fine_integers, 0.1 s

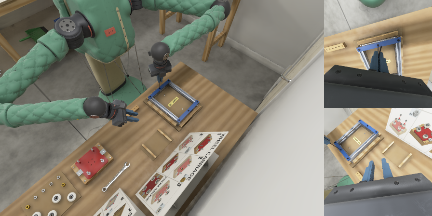R 661 -326 170, 41 58 -70, 81 -58 0, 22. L 579 -66 142, 0 1 -100, 46 89 0, 2. Base. Camera 1018 -549 974, -32 37 -87, 74 67 2
66079,-32587,17008,-23222,-11914,-9681,2207,57900,-6606,14172,-7455,-30466,-80,232,0,0,0

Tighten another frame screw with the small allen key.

66073,-32563,17035,-23217,-11912,-9688,2207,57881,-6542,14531,-7466,-30534,-7,0,-2,4,0
